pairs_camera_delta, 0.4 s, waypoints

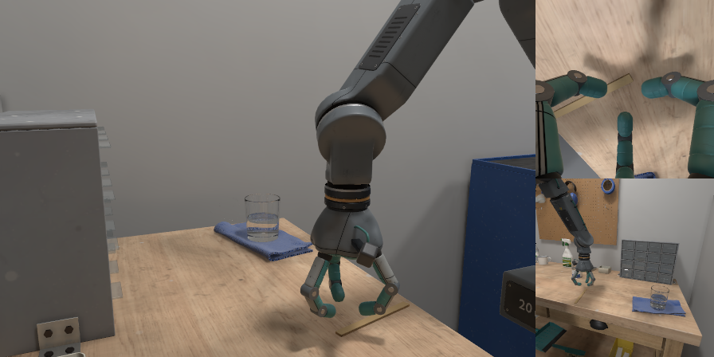R 106 183 625, 1 98 20, -91 -7 40, 40, tips 0 -28 132, 24 14 132, -24 14 132. Camera 339, -1 -98 -20

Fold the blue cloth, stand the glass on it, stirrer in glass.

position x=+0 y=+9 z=+2 rotation rx=+0.0 ry=-0.1 rz=+0.0 grip=+1 thumb thumb_x=+0 thumb_y=+0 thumb_z=+0 index index_x=+1 index_y=+0 index_z=+0 middle middle_x=+0 middle_y=+0 middle_z=+0
